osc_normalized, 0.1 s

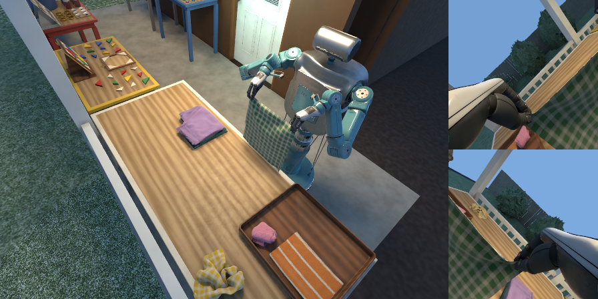R 477 -150 1162, 34 5 -94, 93 15 34, 0, tips 14 42 125, 22 49 125, 4 52 126. L 476 157 1164, 34 -6 -94, -93 14 -35, 0, tips 12 -38 124, 19 -49 125, 4 -49 125. Base. Camera 1256 581 1970, -41 -49 -77, -80 60 4

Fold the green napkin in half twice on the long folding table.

[0.000, 0.000, 0.000, 0.000, 0.000, 0.000, 1.00, 0.000, 0.000, 0.000, 0.000, 0.000, 0.000, 0.000, 0.000, 0.000, 0.000, 0.000, 0.000, 0.000, 0.000, 0.000, 1.00, 0.000, 0.000, 0.000, 0.000, 0.000, 0.000, 0.000, 0.000, 0.000, 0.000, 0.000, 0.000]
